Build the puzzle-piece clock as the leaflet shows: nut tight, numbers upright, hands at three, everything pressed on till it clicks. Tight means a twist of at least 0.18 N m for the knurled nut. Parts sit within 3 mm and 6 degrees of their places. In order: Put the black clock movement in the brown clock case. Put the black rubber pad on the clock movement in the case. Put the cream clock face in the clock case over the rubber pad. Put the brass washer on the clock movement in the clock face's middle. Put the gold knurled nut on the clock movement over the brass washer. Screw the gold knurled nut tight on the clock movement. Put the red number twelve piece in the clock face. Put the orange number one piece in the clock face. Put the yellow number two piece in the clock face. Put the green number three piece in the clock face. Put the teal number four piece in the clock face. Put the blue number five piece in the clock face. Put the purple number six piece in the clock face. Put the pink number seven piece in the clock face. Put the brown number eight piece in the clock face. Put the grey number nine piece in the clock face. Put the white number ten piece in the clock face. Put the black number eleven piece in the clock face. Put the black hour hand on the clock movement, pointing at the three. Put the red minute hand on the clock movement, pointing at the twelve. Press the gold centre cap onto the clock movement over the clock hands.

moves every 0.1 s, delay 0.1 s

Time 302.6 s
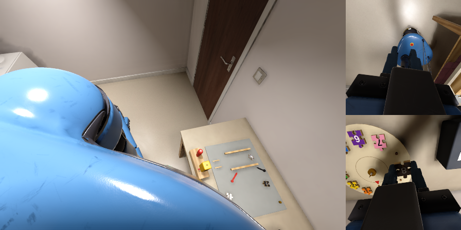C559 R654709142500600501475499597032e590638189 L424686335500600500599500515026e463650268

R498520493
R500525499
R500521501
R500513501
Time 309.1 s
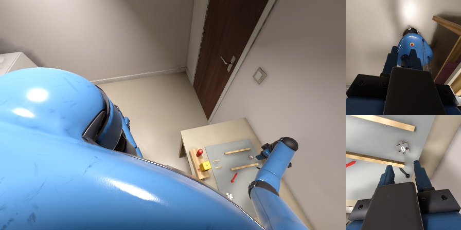C559 R645710300500600500582500558044e587638247 L424686335500600500599500515026e463650268

R499529501501498500500
R500524500
R500516500
R500508500
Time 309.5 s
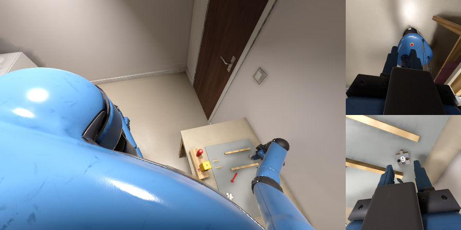C559 R644721302500600500578500563044e589635250 L424686335500600500599500515026e463650268

hold
hold
hold
hold
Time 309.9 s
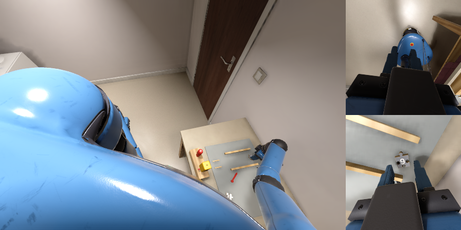C559 R644723302500600500578500563044e590634251 L424686335500600500599500515026e463650268

R499507500500499500500
R499515499
R499518499499499500500
R500516500
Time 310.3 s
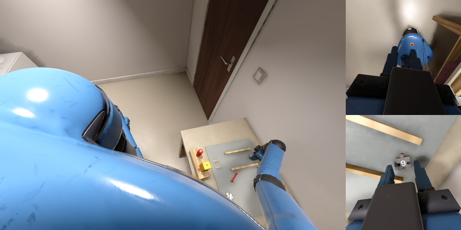C559 R644726302500600500577500563044e591633252 L424686335500600500599500515026e463650268

R500510501
R500504500501500500485
hold
R500500499500500500500
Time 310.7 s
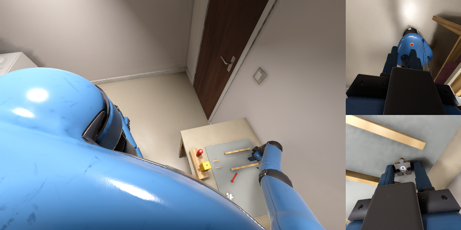C559 R644731302500600500577500564044e595629255 L424686334500600500599500515026e462650268

R500500500
hold
hold
hold
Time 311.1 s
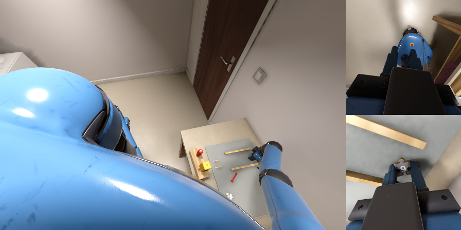C559 R644732302500600500577500564032e595629256 L424686335500600500599500515026e463650268

hold
hold
R501492500
R501483499
R501473497500501500500
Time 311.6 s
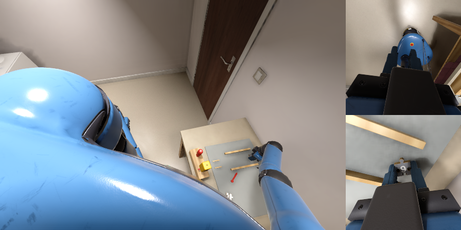C559 R644730302500600500577500564032e594630255 L424686335500600500599500515026e463650268

R501465492500503500500
R503470480500509500500
R507481467500515500500
R510491456500520500500
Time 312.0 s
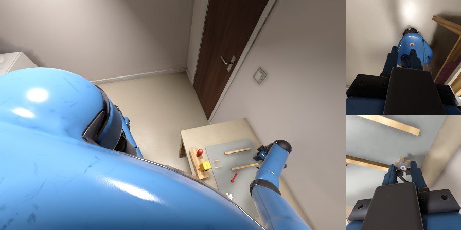C559 R645717297501600500581499559032e587638246 L424686335500600500599500515026e463650268

R513498449500524501500
R513501446499525501500
R511501446499525500500
R511501446500525500500
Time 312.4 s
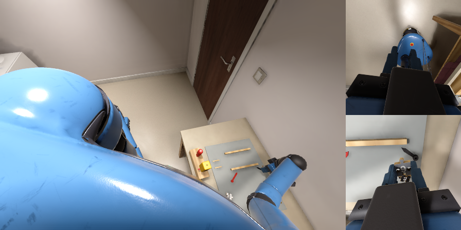C559 R650715276500600500596500528032e583643235 L424686335500600500599500515026e463650268

R512500447500524500500
R513501447499524500500
R513502447499525500500
R513501448499525500500
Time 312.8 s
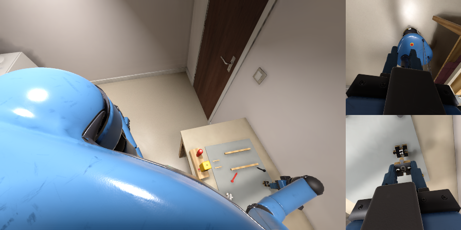C559 R655716252500600500600500490032e581645226 L424686335500600500599500515026e463650268

R512500448499524500500
R511499447499524500500
R510498447500524500500
R511499447500524500500
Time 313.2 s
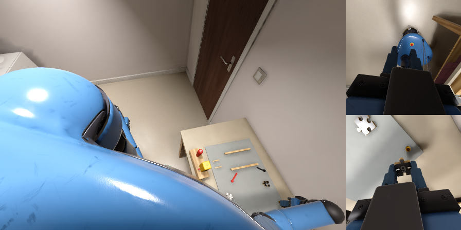C559 R660716229500600500589500454032e582645219 L424686335500600500599500515026e462650268

R513501446499525500500
R514500447499525500500
R513498448499524500500
R511498449499523500500
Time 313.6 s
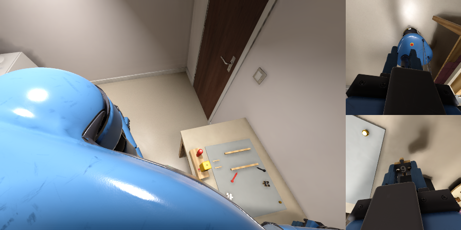C559 R666716205500600500565501424032e588643212 L424686335500600500599500515026e463650268

R509499452499521499500
R507500464500516499500
R505500478500510500500
R502500490499505500500
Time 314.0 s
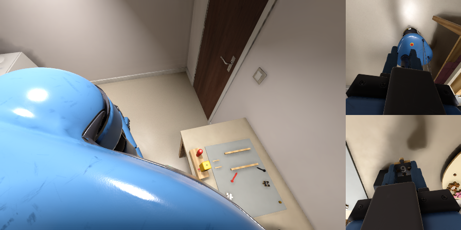C559 R670716185500600500538500407032e594639205 L424686335500600500599500515026e463650268

hold
hold
R500499500
hold
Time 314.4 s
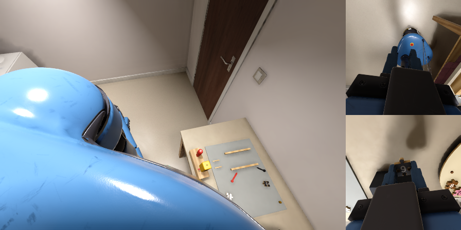C559 R671716182500600500533500406032e596639203 L424686335500600500599500515026e463650268

hold
R500500500 B498497495
B493491481
B486484464
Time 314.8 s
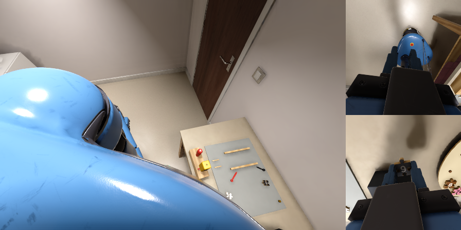C559 R671715181500600499534499406032e596639204 L424686334500600500599500515026e463650268

B483480455
B484481457
B488486469
hold
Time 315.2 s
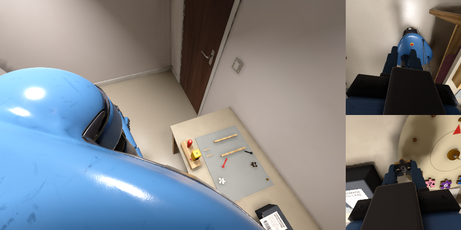C559 R670716183500600500534500406032e594639208 L424685335500600500599500515026e460650271

hold
hold
hold
hold
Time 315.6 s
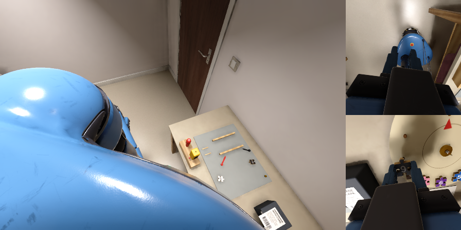C559 R671715181500600499534499406032e597638202 L425687334500600500599500515026e464650266

hold
hold
hold
R499498502500500500500
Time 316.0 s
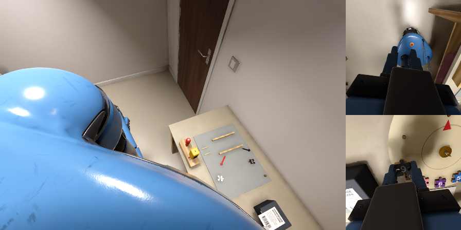C559 R670716183500600500534500406032e595639205 L424686335500600500599500515026e462650270

hold
R499500502 B500500500
R500505500
R501510499
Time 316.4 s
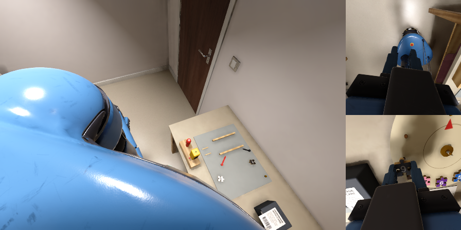C559 R671716182500600500534499406032e596638202 L424686334500600500599500515026e463650267

R500511500
R500509501
R500504502
hold
